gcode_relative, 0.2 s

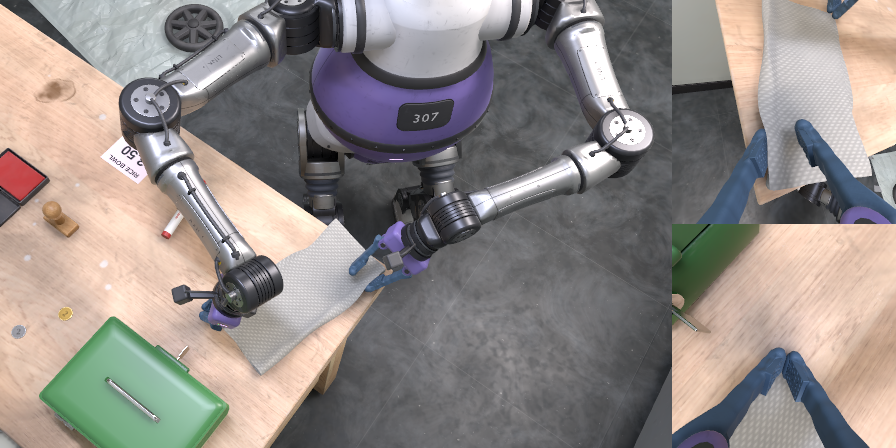R 517 -469 17, -14 -40 -91, -94 34 -1, 0. L 492 -187 27, 11 -66 -74, -68 -59 43, 26. Camera 878 -371 1108, -41 12 -90, 16 98 6

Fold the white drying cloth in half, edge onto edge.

T1 G91 G1 X0.0 Y0.0 Z0.0 A0.0 B0.0 C0.0 S4.0
T2 G91 G1 X3.8 Y2.3 Z1.9
